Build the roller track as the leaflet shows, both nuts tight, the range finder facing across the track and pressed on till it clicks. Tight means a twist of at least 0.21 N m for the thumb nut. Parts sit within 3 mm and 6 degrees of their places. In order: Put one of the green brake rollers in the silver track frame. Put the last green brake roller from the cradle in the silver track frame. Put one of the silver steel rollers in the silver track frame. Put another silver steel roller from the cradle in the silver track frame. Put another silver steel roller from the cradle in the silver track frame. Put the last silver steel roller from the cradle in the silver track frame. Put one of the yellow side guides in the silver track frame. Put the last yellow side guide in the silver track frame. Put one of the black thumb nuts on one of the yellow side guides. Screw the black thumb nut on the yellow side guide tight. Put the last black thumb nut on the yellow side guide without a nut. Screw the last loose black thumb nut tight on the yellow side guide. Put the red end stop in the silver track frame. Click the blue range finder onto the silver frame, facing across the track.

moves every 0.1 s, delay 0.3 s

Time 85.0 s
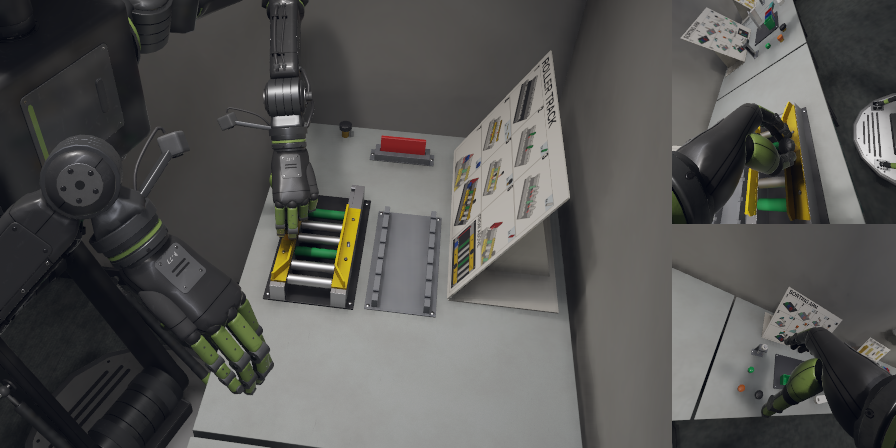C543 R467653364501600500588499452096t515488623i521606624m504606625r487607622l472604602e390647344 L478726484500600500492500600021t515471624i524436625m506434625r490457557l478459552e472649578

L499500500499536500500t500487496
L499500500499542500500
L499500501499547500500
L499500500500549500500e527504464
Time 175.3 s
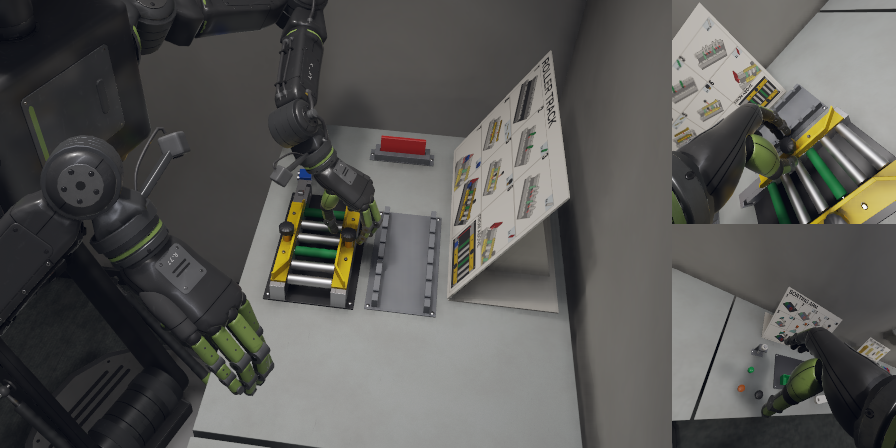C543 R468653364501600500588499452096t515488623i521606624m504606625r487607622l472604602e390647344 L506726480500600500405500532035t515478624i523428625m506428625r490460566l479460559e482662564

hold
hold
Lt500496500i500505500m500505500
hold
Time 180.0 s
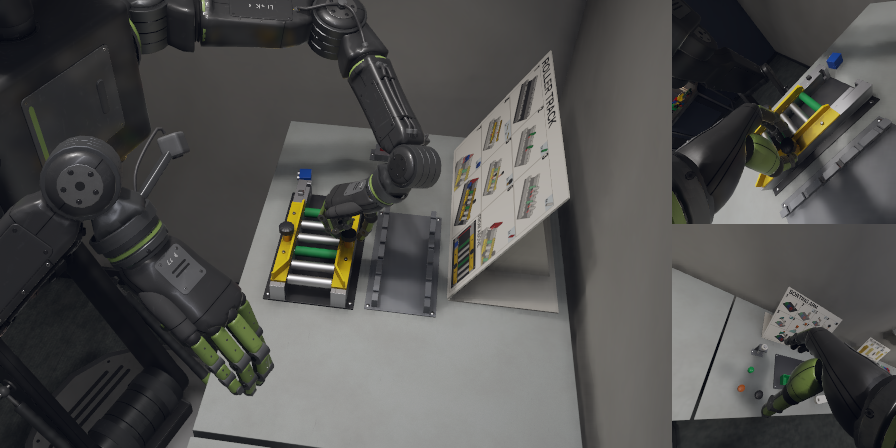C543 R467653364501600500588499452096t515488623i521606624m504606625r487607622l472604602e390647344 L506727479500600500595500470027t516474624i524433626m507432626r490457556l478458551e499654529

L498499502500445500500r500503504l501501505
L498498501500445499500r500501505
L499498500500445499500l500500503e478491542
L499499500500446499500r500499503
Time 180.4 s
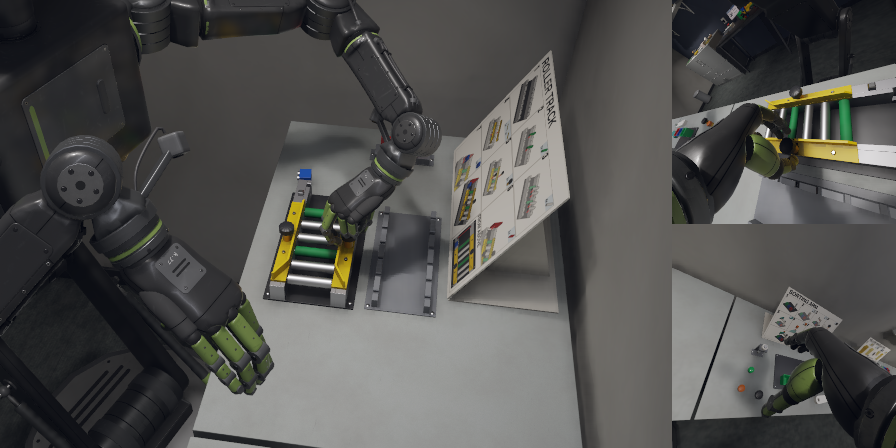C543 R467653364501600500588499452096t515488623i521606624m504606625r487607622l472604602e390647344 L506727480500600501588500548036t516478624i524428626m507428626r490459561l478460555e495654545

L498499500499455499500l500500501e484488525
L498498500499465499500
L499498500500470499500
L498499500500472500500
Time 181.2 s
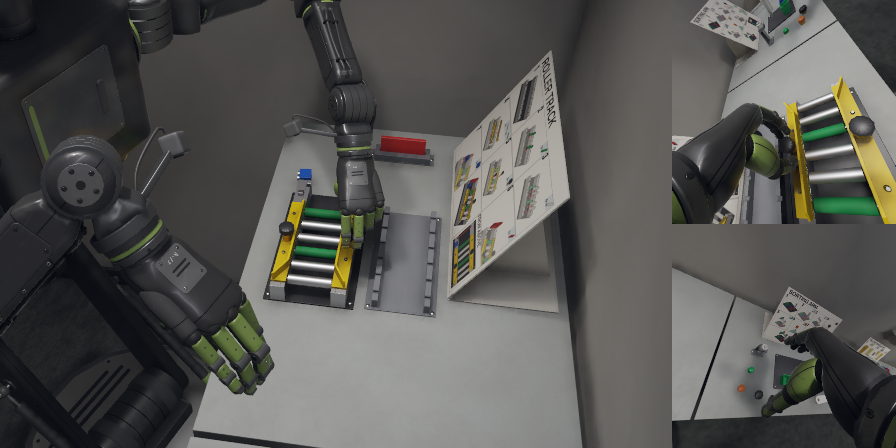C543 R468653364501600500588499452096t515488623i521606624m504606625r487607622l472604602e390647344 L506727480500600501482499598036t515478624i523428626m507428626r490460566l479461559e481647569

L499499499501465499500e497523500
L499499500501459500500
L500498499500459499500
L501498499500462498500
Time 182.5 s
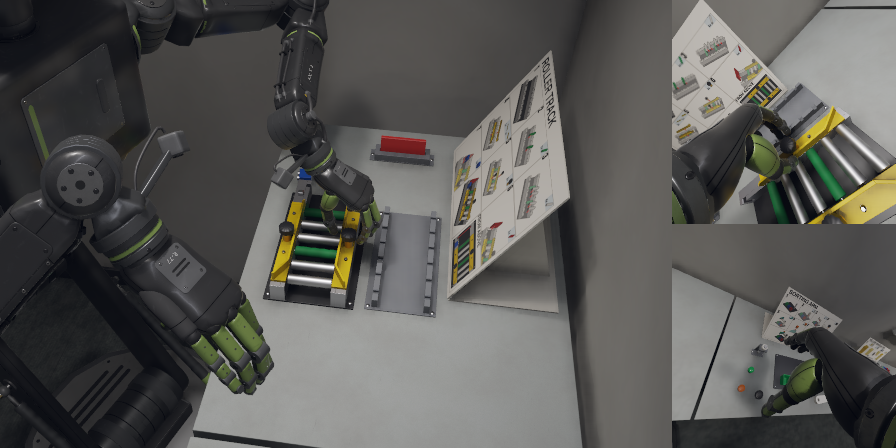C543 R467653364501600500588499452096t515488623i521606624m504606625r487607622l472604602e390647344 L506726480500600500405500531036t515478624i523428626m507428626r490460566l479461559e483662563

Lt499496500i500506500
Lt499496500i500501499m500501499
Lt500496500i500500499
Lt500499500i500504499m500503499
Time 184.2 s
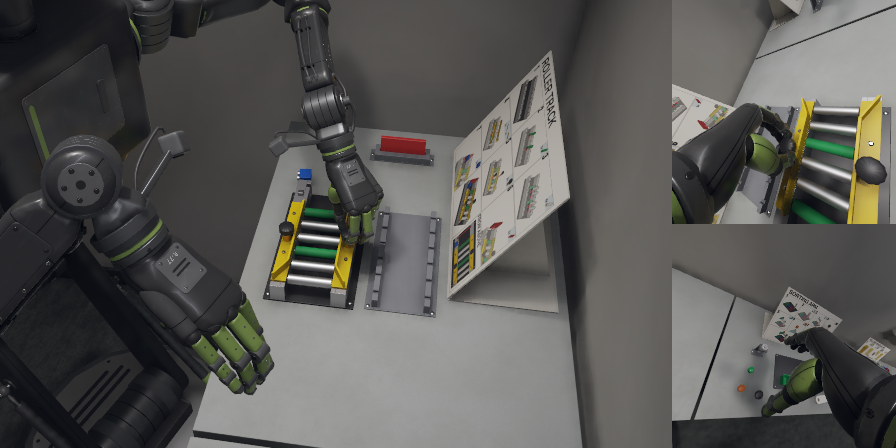C543 R468653364501600500588499452096t515488623i521606624m504606625r487607622l472604602e390647344 L506727480500600501451499587020t515470624i524436626m506435626r490459558l479460553e479652571

L499499501500530500500
L499499501500530501500i498509497r500498499l500499499
L499499501500531501500
L499499501500539500500
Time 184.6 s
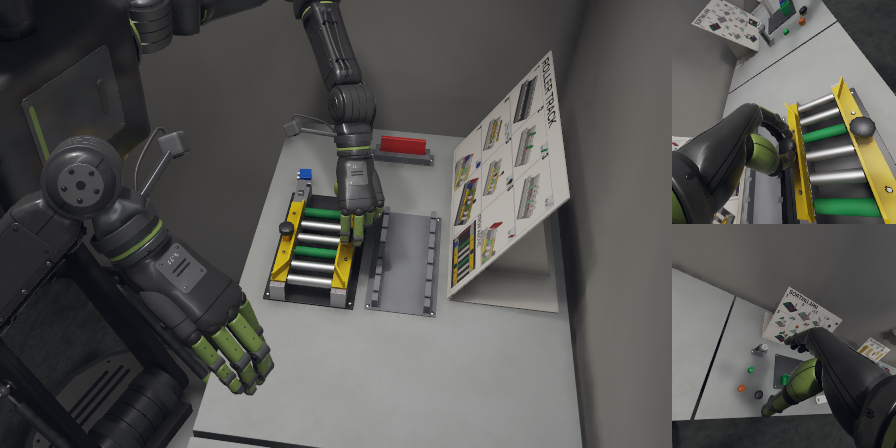C543 R467653364501600500588499452096t515488623i521606624m504606625r487607622l472604602e390647344 L506727480500600500493500600020t515470624i524436626m506435625r490458556l478459552e481648569

L500499501499549500500
L500499501499554500500e523507460
L500499500499556500500
L500499500500556500500
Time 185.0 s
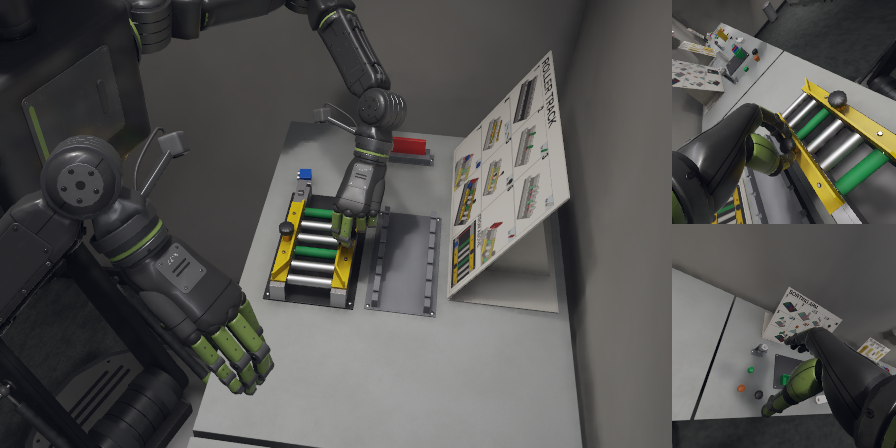C543 R467653364501600500588499452096t515488623i521606624m504606625r487607622l472604602e390647344 L506727480500600501545499589020t514471624i524436626m506435625r490457556l478458551e485651563

L500499500500555500500e517501453
L500499500500555500500
L500499500500554499500
L500499500500548499500e506498468
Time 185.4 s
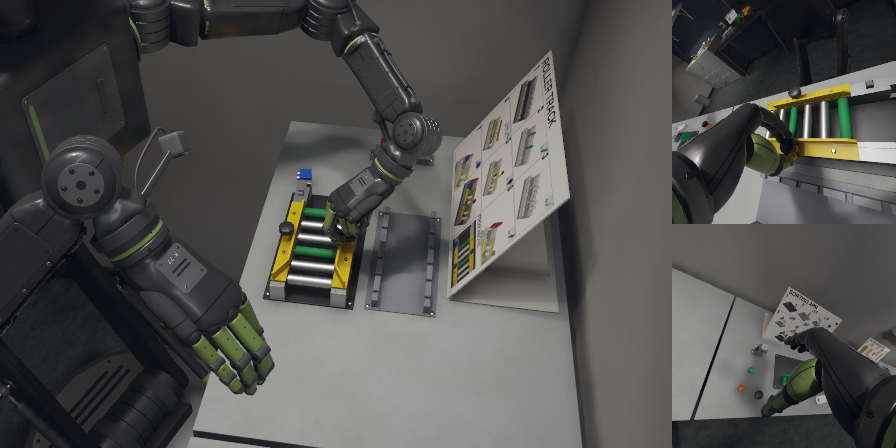C543 R468653364501600500588499452096t515488623i521606624m504606625r487607622l472604602e390647344 L506727480500600500596501527020t515471624i524436626m506435625r490457556l478458551e494654545

L499499500500539500500
L499499500501523500500
L500499500501509499500
Lt500487496m500505498
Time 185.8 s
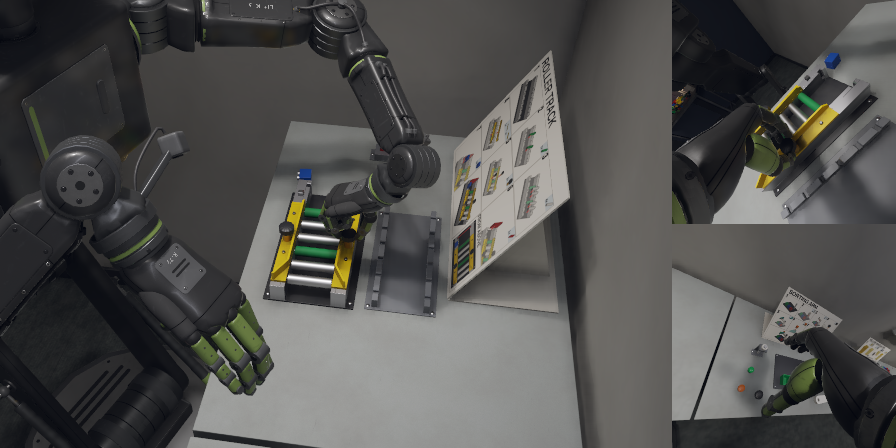C543 R467653364501600500588499452096t515488623i521606624m504606625r487607622l472604602e390647344 L506727480499600500589500454020t515471624i524436626m506435625r490457556l478458551e499653529

hold
Lt500489497i499507498m500504499
L499499500500499500500t500496499i500503499m500502499
L499499500499497500500t500501500i500499500m500499500
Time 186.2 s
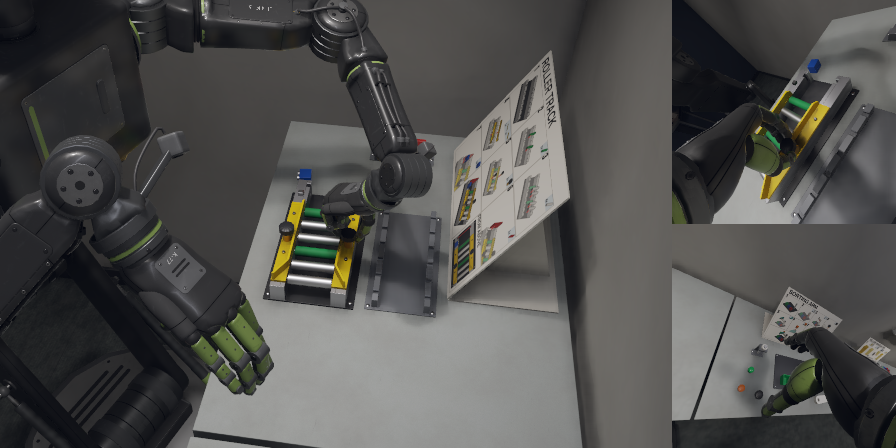C543 R467653364501600500588499452096t515488623i521606624m504606625r487607622l472604602e390647344 L506727480500600501581501442020t515471624i524436626m506435625r490457556l478458551e499653526

L499499501499486500500t500503500i500497500m500497500
L499499501500472500500t500505500i499495500m500496500e499500511
L499500502501459500500t500507501i499493500m500494500r500501502l500500502
L499499502501450499500t500504501m500496500r500502506l501502505
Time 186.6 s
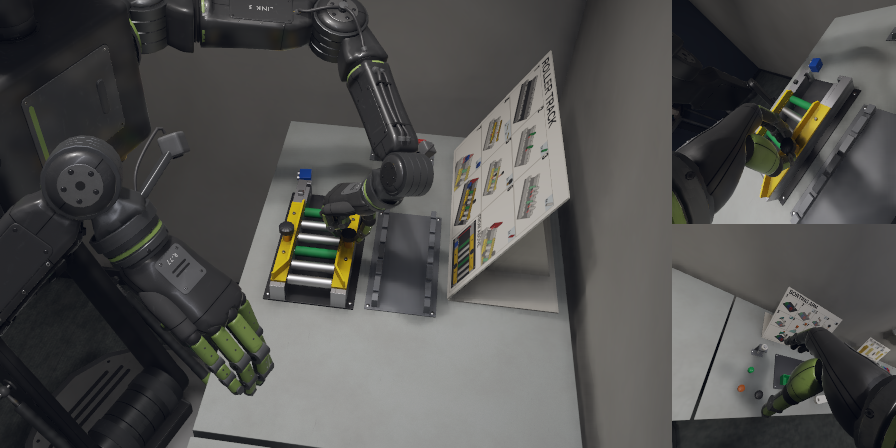C543 R467653364501600500588499452096t515488623i521606624m504606625r487607622l472604602e390647344 L506727479500600500584500446023t515472624i524434626m506434625r490457556l478458551e499653526

L499499502500446499500t500502500i500498500r500502504l501503506e490501540
L499499502499446500500r500501506l500501503
L498499502500446500500r500501505l500500502
L498499501500445500500l500500502e481494543
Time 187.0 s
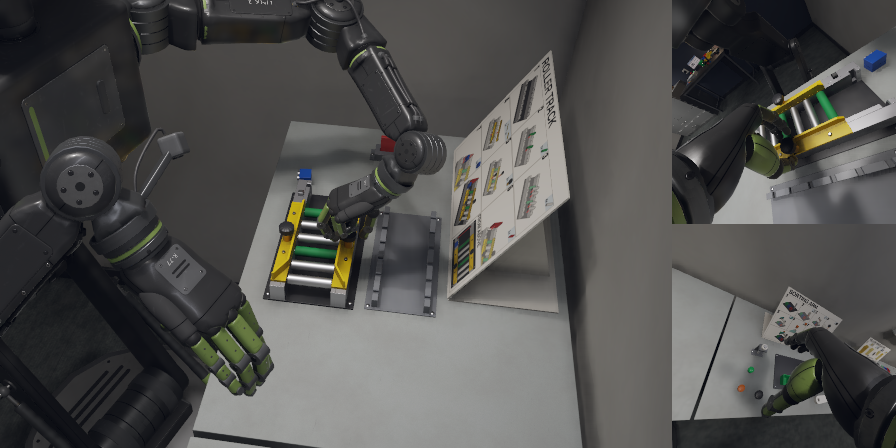C543 R468653364501600500588499452096t515488623i521606624m504606625r487607622l472604602e390647344 L507727480500600501600500508035t515478625i523427626m506428625r490458559l478459554e498654536

L498498501500445499500
L498498501500446499500r500500501
L498499500499454499500r500500501l501500501e483490526
L498499500499465499500
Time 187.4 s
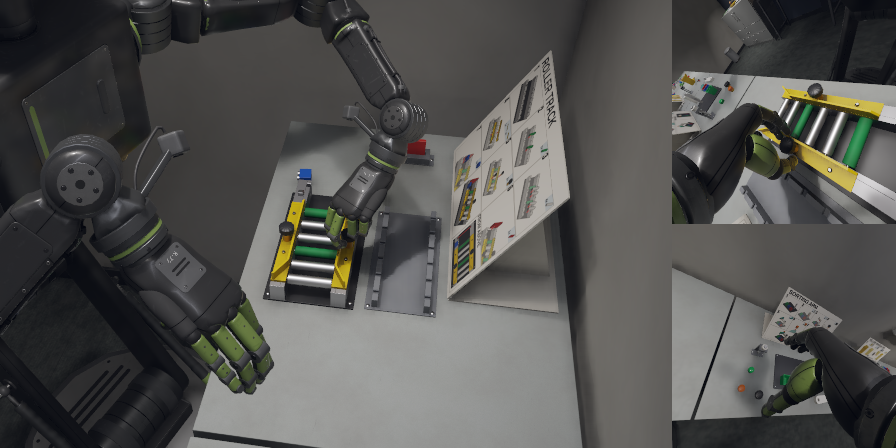C543 R467653365501600500588499452096t515488623i521606624m504606625r487607622l472604602e390647344 L507727480500600501562499578035t515478624i523428626m506428625r490460565l478460558e491652554

L498499500500470500500
L498499500500471500500l500501501
L498498499500472499500
L497499499500473500500
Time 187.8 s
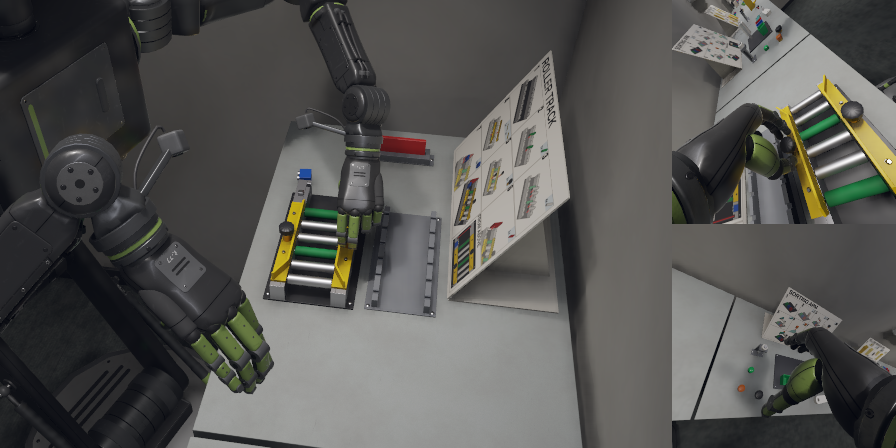C543 R467653365501600500588499452096t515488623i521606624m504606625r487607622l472604602e390647344 L506727481500600501504499600035t515478624i523428626m506428625r490460566l479460559e483648566

L498499500500473500500e494512505
L499499500500471500500
L499500500501465500500e497522500
L500498499500460499500
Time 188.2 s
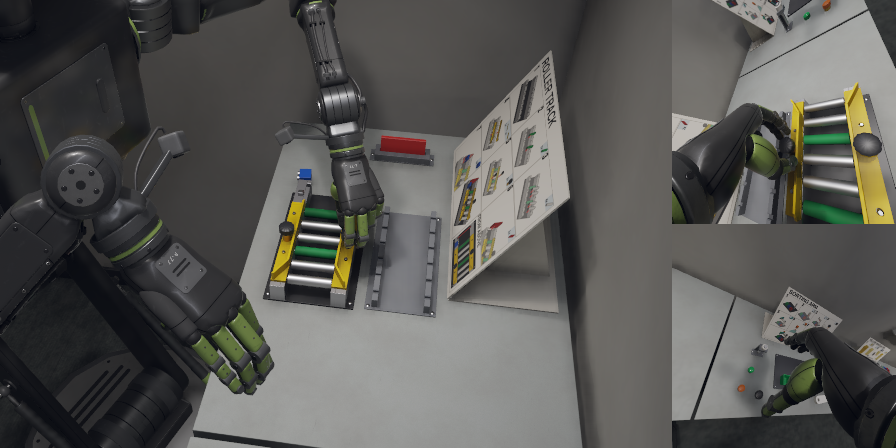C543 R467653364501600500588499452096t515488623i521606624m504606625r487607622l472604602e390647344 L506727480499600501463499593035t515478624i523428626m506428625r490460566l478461560e480648570

L500499500500459499500
L500498499500461499500
L499499499501471499500
L499499500501486499500
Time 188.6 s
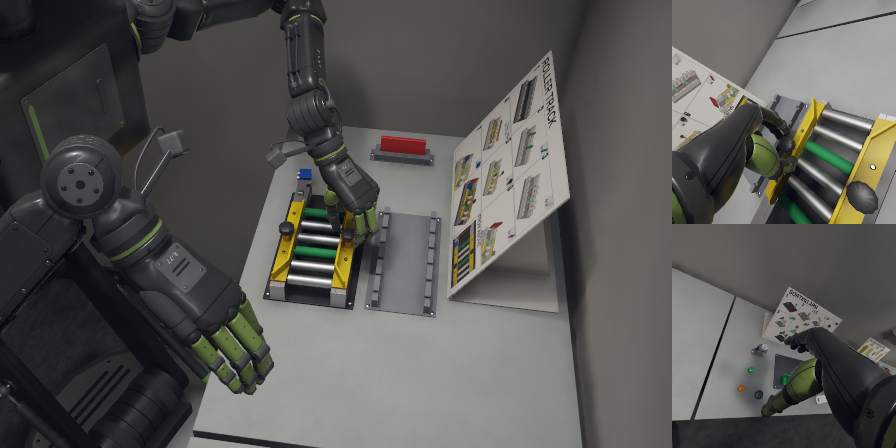C543 R467653364501600500588499452096t515488623i521606624m504606625r487607622l472604602e390647344 L506727480499600500421499561035t515478624i523428626m506428625r490460566l478461560e479656570

hold
hold
hold
hold
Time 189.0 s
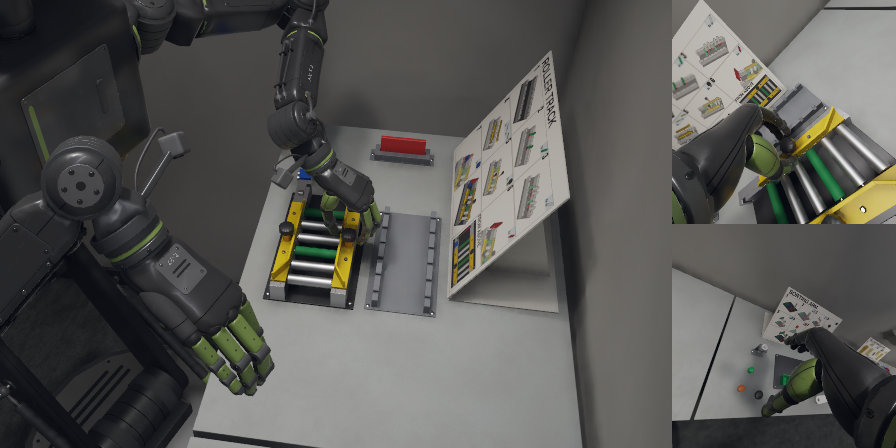C543 R468653364501600500588499452096t515488623i521606624m504606625r487607622l472604602e390647344 L506727480500600500405500531035t515478624i523428626m506428625r490460566l478461560e483662564

Lt500496500i500506500m500505500
hold
Li500506500m501505500
L499499500t500497500i500502499m501505500
Lt500497500m500505500
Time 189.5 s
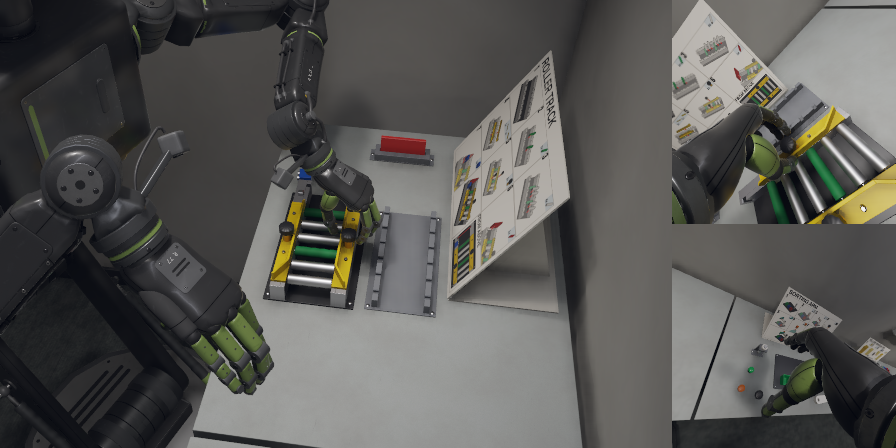C543 R467653364501600500588499452096t515488623i521606624m504606625r487607622l472604602e390647344 L506727480500600500405500531033t515477624i523429626m506429625r490460566l478461560e483662563

Lt500497501m500500499
Lt500496500i500500501m500499499
Lt500498499i500501500m500504499
Lt501493498i499505499m500508498r500500498l500499498
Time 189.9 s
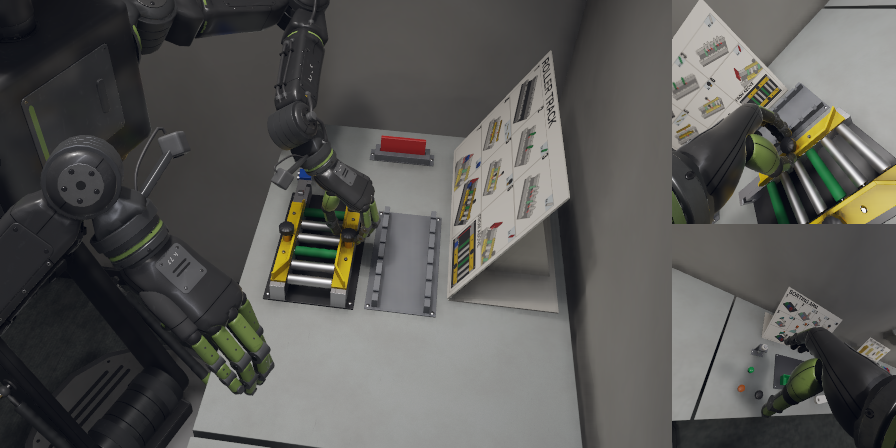C543 R468653364501600500588499452096t515488623i521606624m504606625r487607622l472604602e390647344 L506727480500600500405500531024t515473624i524433625m507434626r490460566l478461560e483662563

Lt501489496i499508497m499511497r500500497l501500497
L499499500500503500500t501488497i499507498m499509497l501499497
L499499500500515500500t501487496i499507498m499509497r500500497l501499497
L498498501500529500500r500500497
L498499501500537501500r500500497l500500498
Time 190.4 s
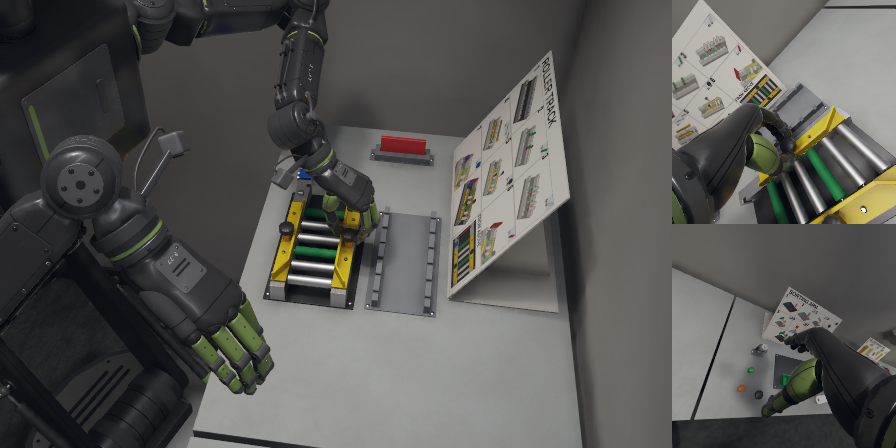C543 R468653364501600500588499452096t515488623i521606624m504606625r487607622l472604602e390647344 L506727480500600500405500531022t515471624i523434625m506435625r490460564l479461558e483662563

L498499501499541501500t500488497r500500497l500500498e493478514
L498499501499540501500e499476507
L498499501499534500500r500499497l500499498
L498499501499530500500e504488497
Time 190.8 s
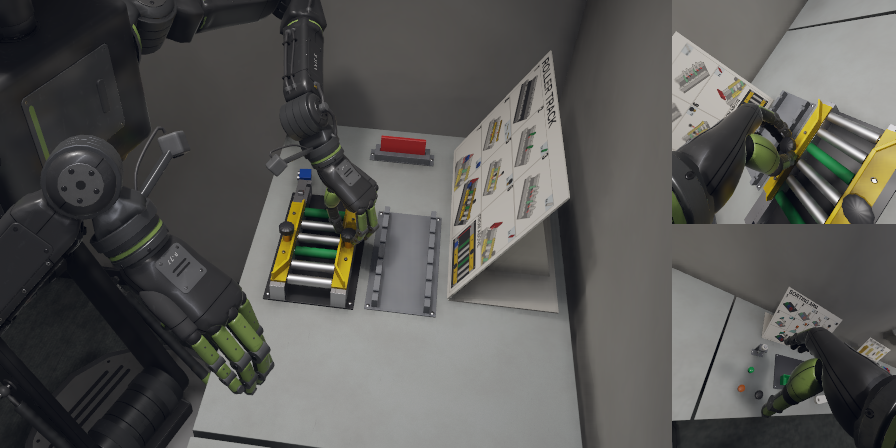C543 R468653364501600500588499452096t515488623i521606624m504606625r487607622l472604602e390647344 L506727480500600501423499564020t516470624i523435625m505436625r490460561l479460555e479657569

L498499501500528501500
L499499501500528501500t499489497r500499499l500499499
L499499501500529500500
L499499500500530500500
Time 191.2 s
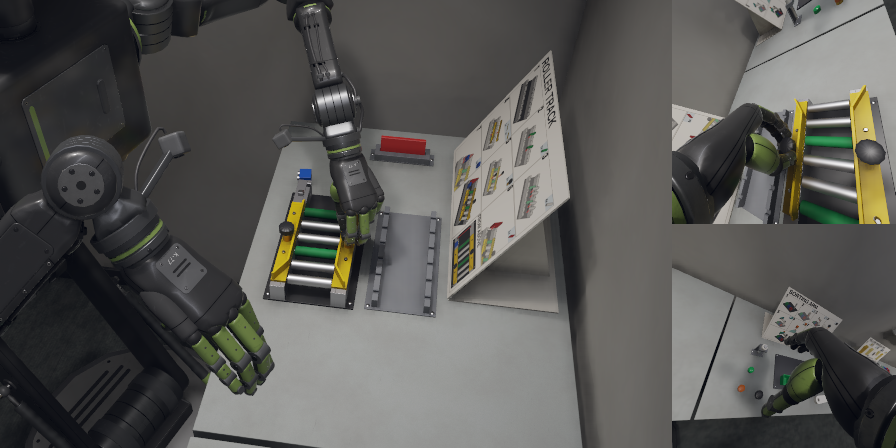C543 R468653364501600500588499452096t515488623i521606624m504606625r487607622l472604602e390647344 L506727480500600501466500594020t516470624i523435625m505435625r490459558l478459552e479649571

L499499500500531501500m501508497r499499499
L499499501499539501500
L499499501499549500500e520508469
L499499500499554500500
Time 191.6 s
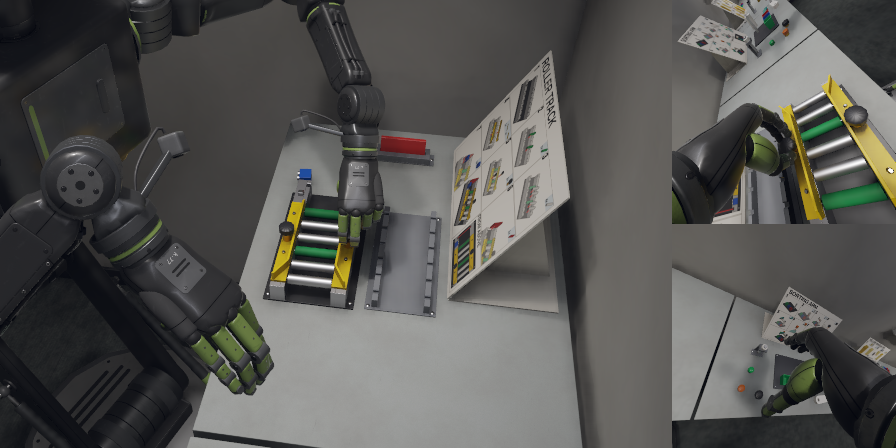C543 R467653364501600500588499452096t515488623i521606624m504606625r487607622l472604602e390647344 L506727480500600501508499600020t516470624i523435625m505436625r490458557l478458551e482649567

L500499500500555500500e523505455
L499499500500555500500
L499499500500555500500
L499499500500555500500e514501453
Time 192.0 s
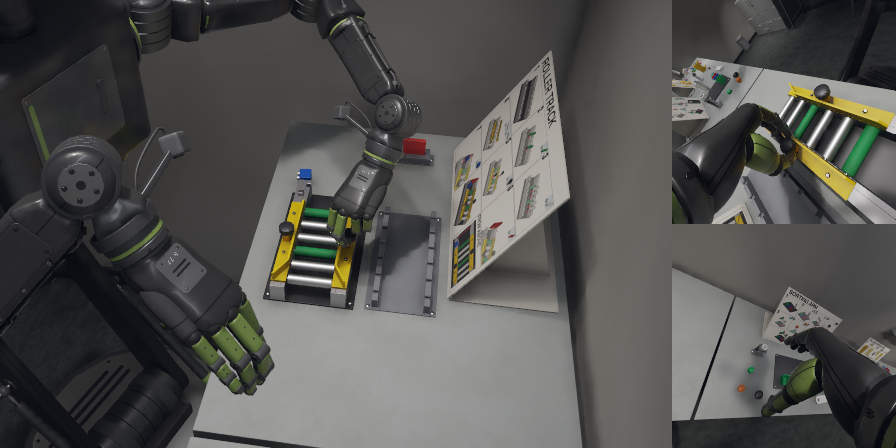C543 R468653364501600500588499452096t515488623i521606624m504606625r487607622l472604602e390647344 L506727480500600500569500572020t515471624i523435625m506435625r490458556l478458551e490653555

L500499500500555500500t499488497r500499499
L500499500500549500500e507496465
L499499500500540499500
L499499500500524499500
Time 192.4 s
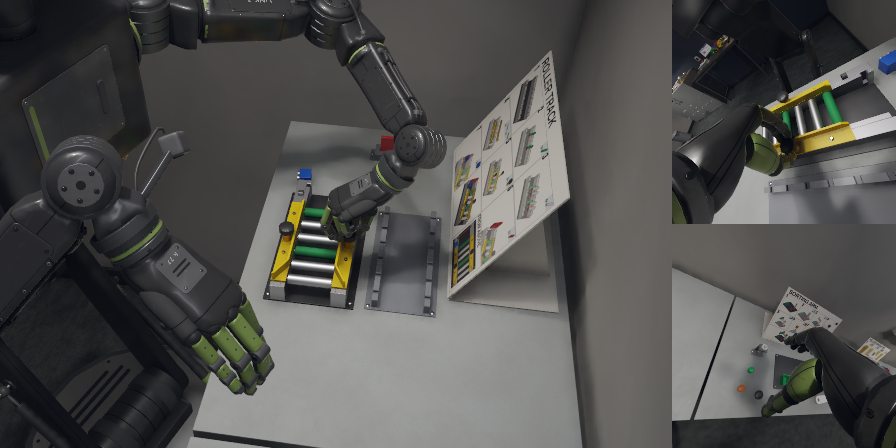C543 R468653364501600500588499452096t515488623i521606624m504606625r487607622l472604602e390647344 L506727480500600500600500498021t515471624i523435625m506436625r490458556l478458551e497654536

L500499500500509499500
hold
Lt498491497i500504499m500506498
L500499500501500500500t498493498i500503499m500505498
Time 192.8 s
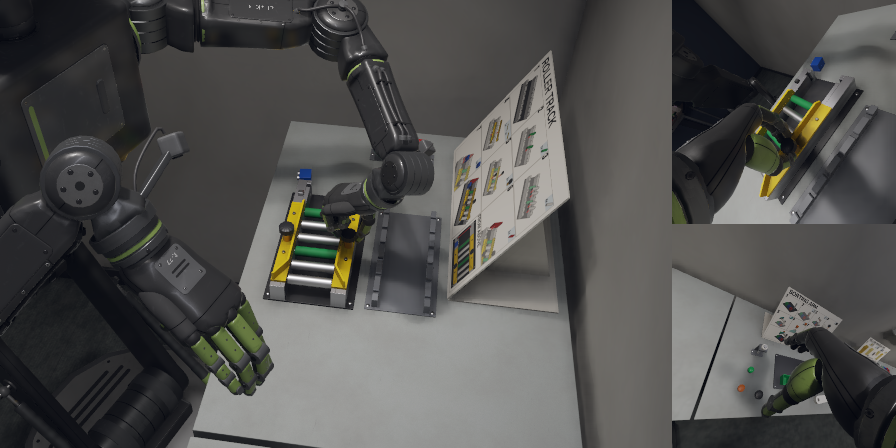C543 R467653364501600500588499452096t515488623i521606624m504606625r487607622l472604602e390647344 L506727480499600500583500444021t515471624i523435625m506436625r490457556l478458551e499653526

Lt499497499i500501499m500502499
L499499501500498500500t500501500i499500500m500500499
L499499501499488499500t500503500i499498500m500498500
L499499501500475499500t500505500i500496500m500496500
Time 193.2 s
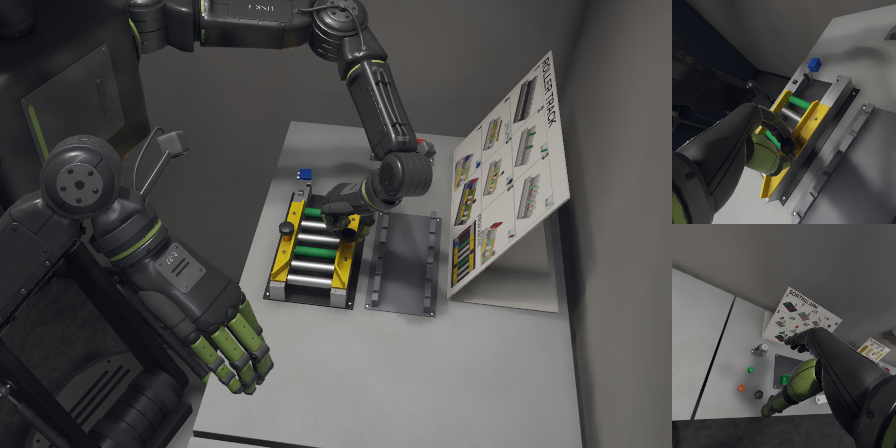C543 R467653364501600500588499452096t515488623i521606624m504606625r487607622l472604602e390647344 L506727479500600500582501442021t515471624i524435625m507435626r490457556l478458551e500653526

L499499501500462500500t500506500i500493500m500493500r500502504l501502502e497502519
L499499502500453500500r500501503l500501503
L499499502500448500500i500498501m500497500r500502507l501502505
L499499502500447500500l500501504e488499541
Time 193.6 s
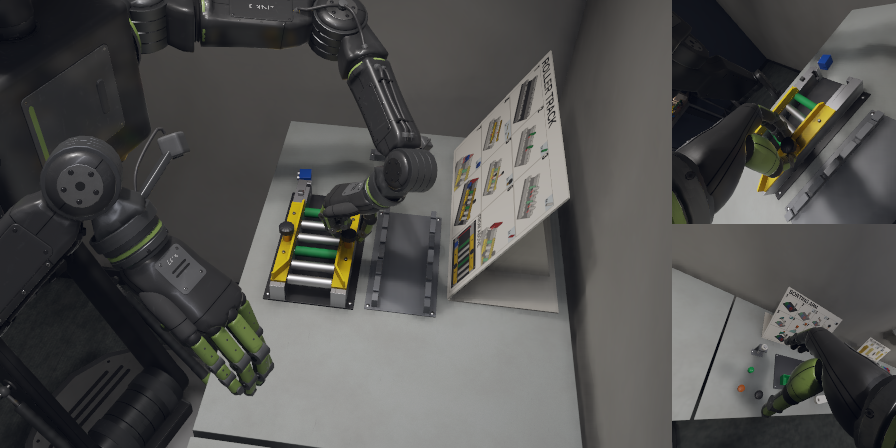C543 R467653364501600500588499452096t515488623i521606624m504606625r487607622l472604602e390647344 L507727479500600500591500459027t515474624i523432625m507432626r490457556l478458551e499653529

L499499502500447500500i500501500r500500504
L498498501500447499500m500501500r500500502l500500502
L497499501500447499500r500500502e480492541
L498499501499448500500l500500502
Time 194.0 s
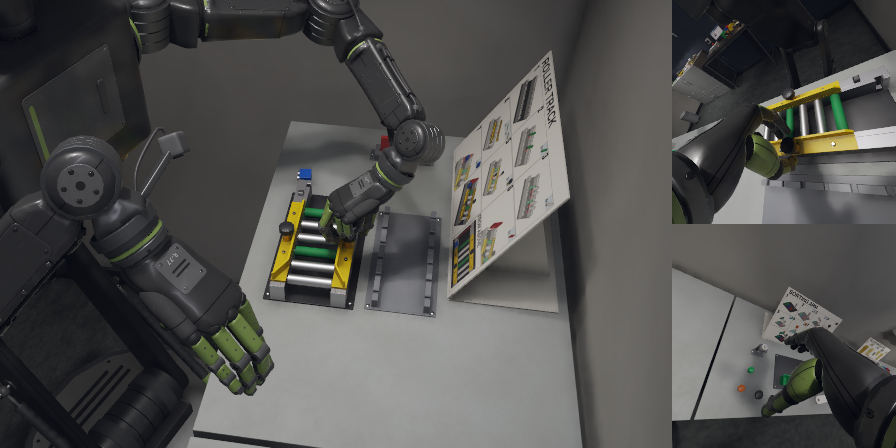C543 R468653364501600500588499452096t515488623i521606624m504606625r487607622l472604602e390647344 L507727480500600501595500532036t515478624i524427626m507427626r490459562l479460556e495654544

L498499500499454500500r500500502
L498499500500462499500l501500501e487489520
L498499500500466499500
L498499500500468500500
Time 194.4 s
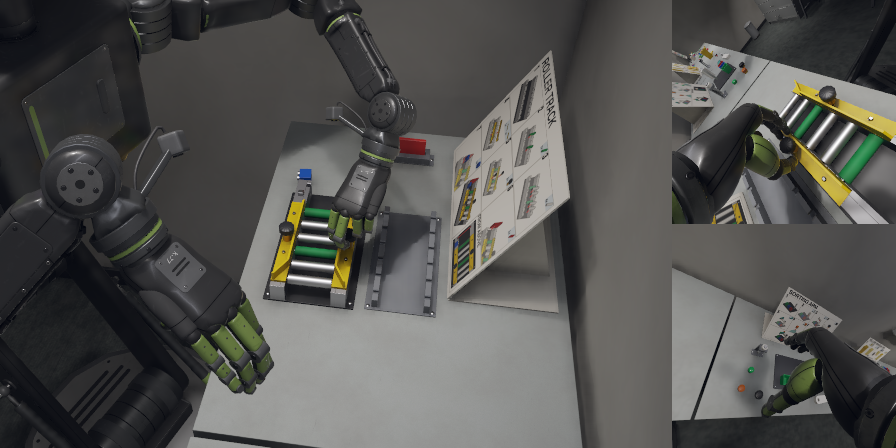C543 R467653365501600500588499452096t515488623i521606624m504606625r487607622l472604602e390647344 L507727480500600501543499590036t515478624i524428625m507428626r490459565l478460558e487651561

L497499500500471500500
L498498499500472500500e493505508
L498499499500472500500
L499500500500469499500e494517504
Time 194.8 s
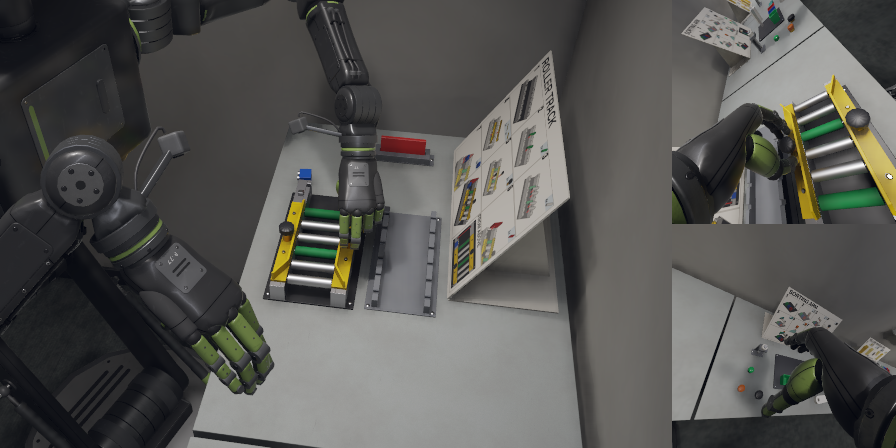C543 R468653364501600500588499452096t515488623i521606624m504606625r487607622l472604602e390647344 L506727480500600501491499600036t515478624i524428625m507428626r490459566l479460559e482647568

L499499500500466499500e495522501
L500499500500463499500
L500498499500457499500
L500498499501451499500
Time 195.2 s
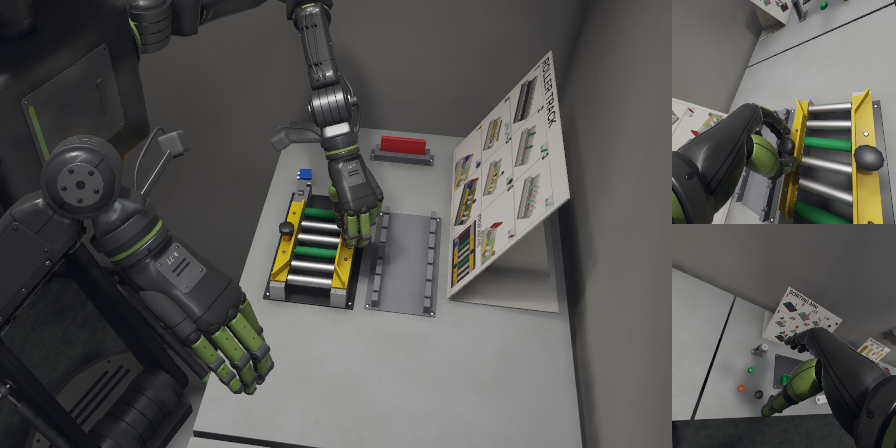C543 R467653364501600500588499452096t515488623i521606624m504606625r487607622l472604602e390647344 L506727480499600501450499587036t515478624i524428625m507428626r490459566l479460559e479651571

L500499499501454499500
L500499499501463499500
L499499500501478500500
hold
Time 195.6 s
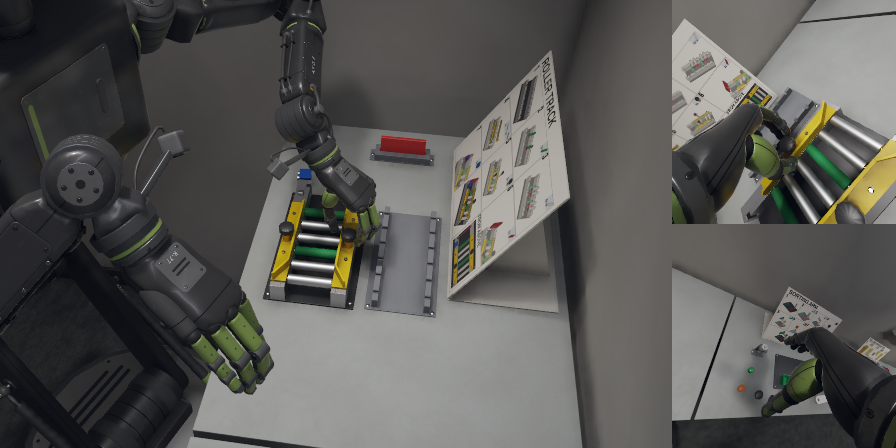C543 R467653365501600500588499452096t515488623i521606624m504606625r487607622l472604602e390647344 L506727480500600500408500540036t515478624i524428625m507428626r490459566l479460559e482660565

L499500501501498500500
hold
hold
L499499500t500496500i500504500m500505500
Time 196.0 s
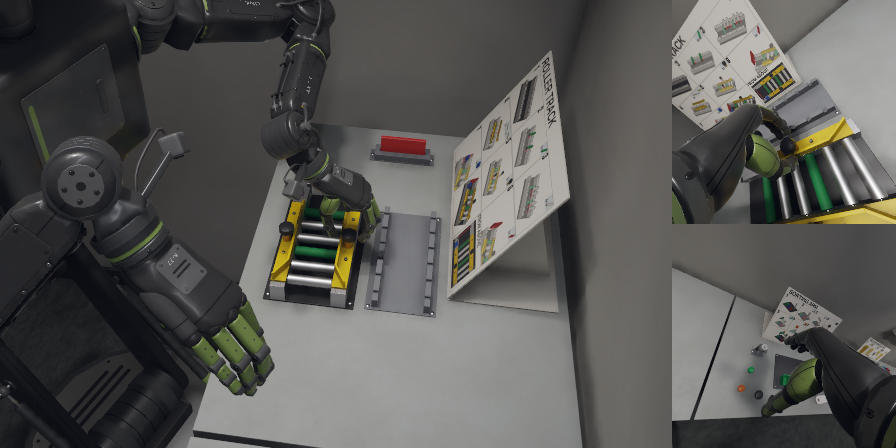C543 R468653364501600500588499452096t515488623i521606624m504606625r487607622l472604602e390647344 L506727480500600500400500505036t515478624i524428625m507428626r490459566l479460559e485666557

hold
Li500505500m500506499
Lt500497500i500505500m500506499
Lt500497500i500505500m500503500
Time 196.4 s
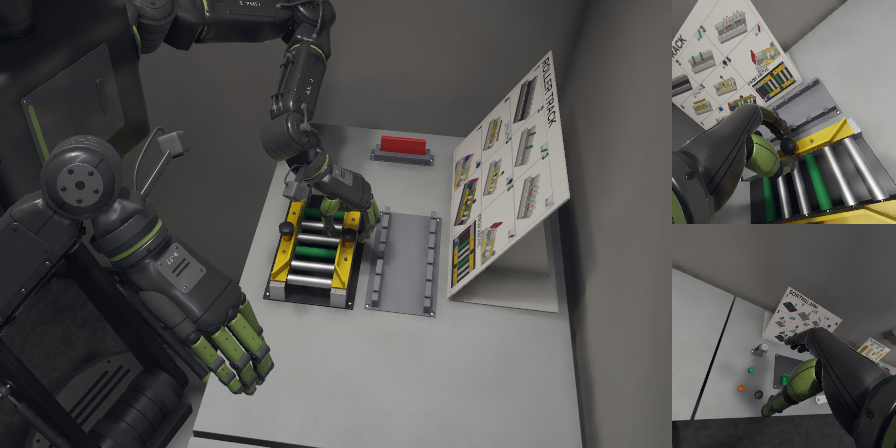C543 R467653364501600500588499452096t515488623i521606624m504606625r487607622l472604602e390647344 L506727480500600501400500504032t515477624i524430625m507430626r490459566l479460559e486666557

Li500499500m499500500
Lt500497501i500499500m500499500
Lt500498500i500503499m500503499
Lt501489497i499509498m500508497r500500498l500500499
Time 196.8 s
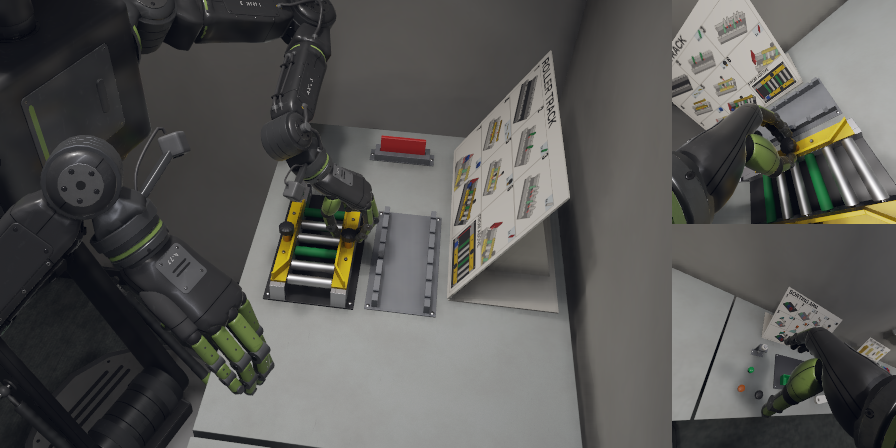C543 R468653364501600500588499452096t515488623i521606624m504606625r487607622l472604602e390647344 L506727480500600501400500505024t515473624i524434626m507434626r490459566l479460559e486666557

Lt502480492i498513496m499513495r500500497l500500497
L499499500500502500500t503476491i498514496m499514495
L499499501500514500500r500500497l501500498
L499498501499528500500t503476491i498513496m500513495r500500497l501499498
L498498501499541501500t502476491l501499498
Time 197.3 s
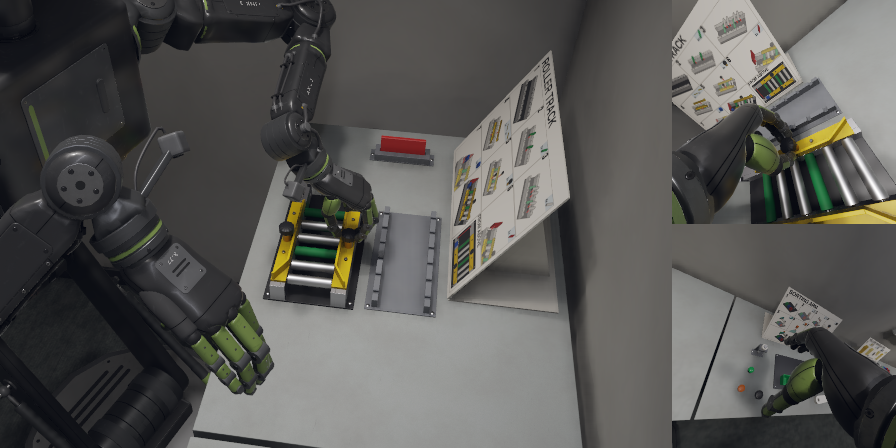C543 R468653364501600500588499452096t515488623i521606624m504606625r487607622l472604602e390647344 L506727480500600501400500505020t515470624i524435625m506435625r490459565l479460558e486666557

L498499501500550501500t501476491r500500497l500500498
L498499501499547501500l500500498e489476520
L498499501499539501500
L498499501499534500500r500499497l500499498
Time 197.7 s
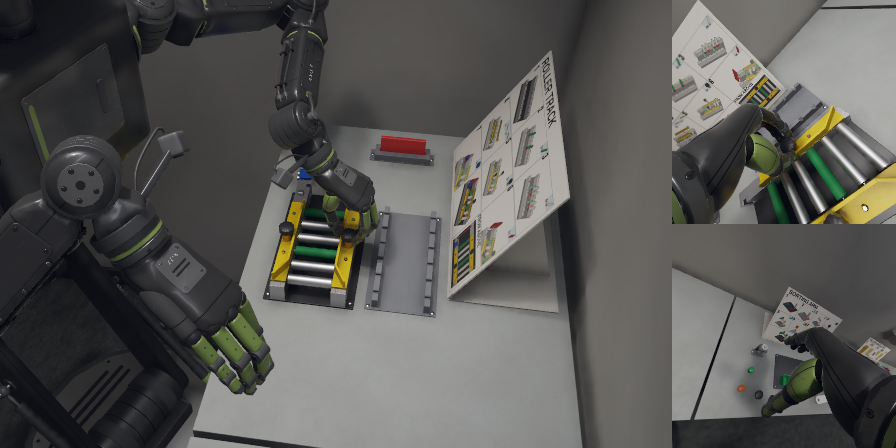C543 R468653364501600500588499452096t515488623i521606624m504606625r487607622l472604602e390647344 L506727480500600501409499542019t516470624i524436625m506436625r490459561l479460555e481661565

L498499501499532500500
L498499501499531501500
L498499501500530501500t500477492r500499499l500499499
L498499501500530500500
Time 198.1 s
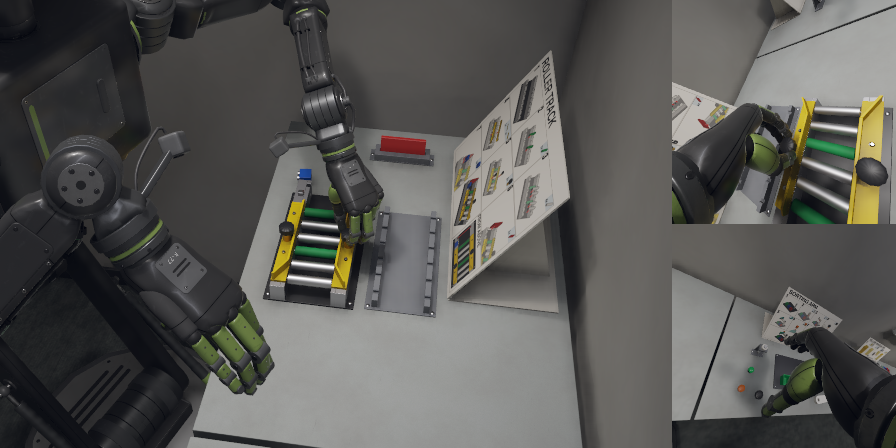C543 R468653364501600500588499452096t515488623i521606624m504606625r487607622l472604602e390647344 L506727480500600501450499587019t516470624i524436625m506436625r490459559l479459553e478653571

L499499501500533500500
L499499501500537501500r499499499e514502483
L499498501500539501500
L499498501500545501500
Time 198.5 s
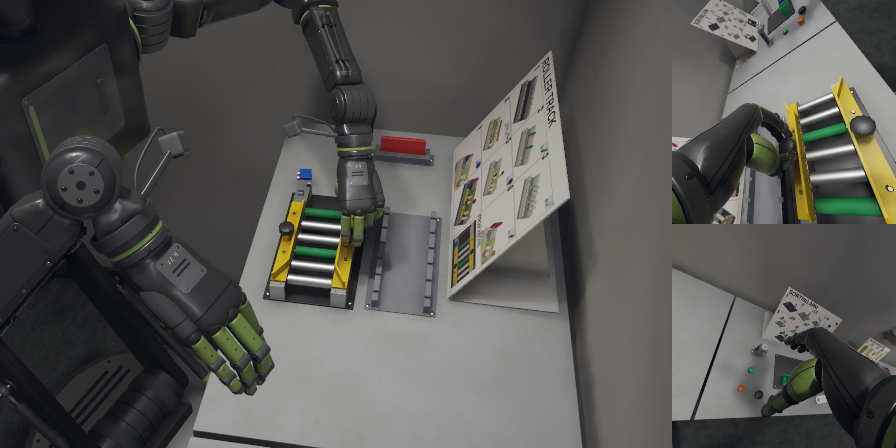C543 R468653364501600500588499452096t515488623i521606624m504606625r487607622l472604602e390647344 L506727480500600501493499600019t516470624i524436625m506436625r490458557l478458551e480652570

L499499501500552501500
L499499500499555501500e522508457
L499498500499556500500
L499498501500556500500
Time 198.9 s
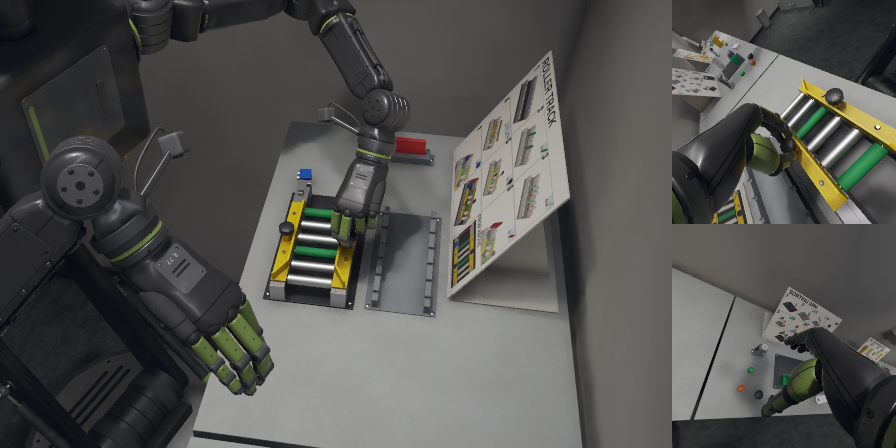C543 R468653364501600500588499452096t515488623i521606624m504606625r487607622l472604602e390647344 L506727480500600501550499586019t516470624i524436625m506436625r490457556l478458551e486654561

L499499501501554500500e515500454
L500499501501547500500t496477491i498514496m500511495
L500498502500537500500t493476491
L500498503500522500500t490477491
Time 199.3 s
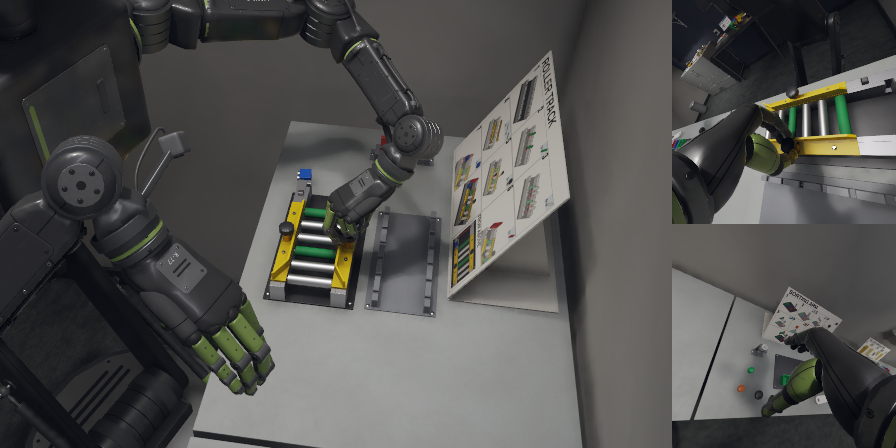C543 R468653364501600500588499452096t515488623i521606624m504606625r487607622l472604602e390647344 L507727480500600499598500521019t519470624i524435625m506437625r489457556l478458551e495657542

hold
Lt488478491i499516495m501509496
hold
Lt495484495i499512496m501507497
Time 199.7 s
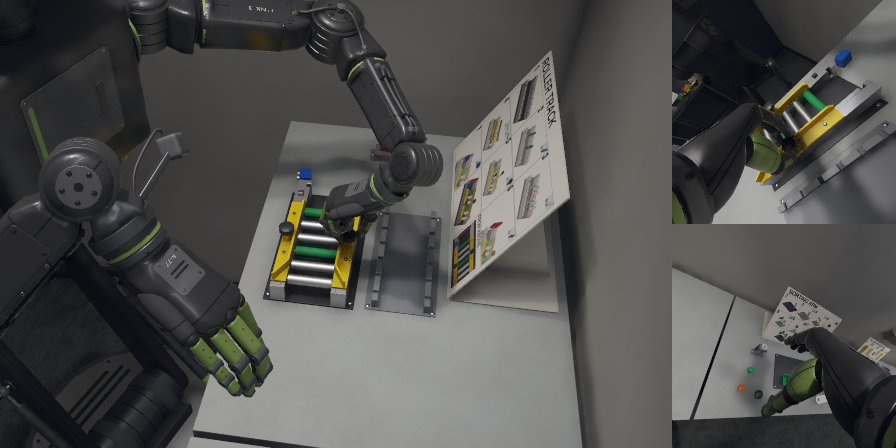C543 R467653364501600500588499452096t515488623i521606624m504606625r487607622l472604602e390647344 L506727479499600500595501468018t523469624i523434626m505438625r489457556l478458551e498657531

Lt496494499i499504499m500502499
L500496503t500501500i499499500m500499500
L500492503t499503500i499497500m500496500
L501488504500499499500t500505500i500495500m500495500
L504485512500493499500t496509500i500492499m501491499r500500503l501502503
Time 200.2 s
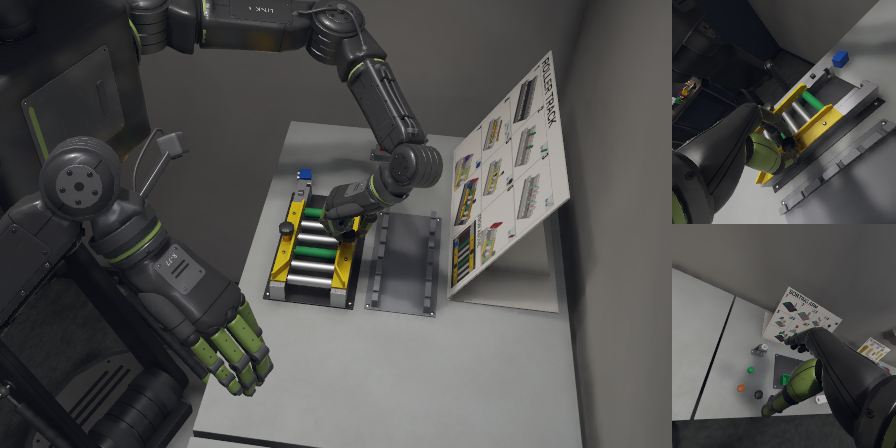C543 R467653364501600500588499452096t515488623i521606624m504606625r487607622l472604602e390647344 L506727479499600500594501467018t523469624i523434626m505438625r489457556l478458551e498657531

L509485524500485500500t495507500i501495500m501492500r500501504l500501503
L514489538500475500500t494504500i501498500m501495500r500502507l500501504e490491539
L519495549500468500500l500501502e485492546
L521499555500464500500t497501501i500501500r500500503l501502504e481496546
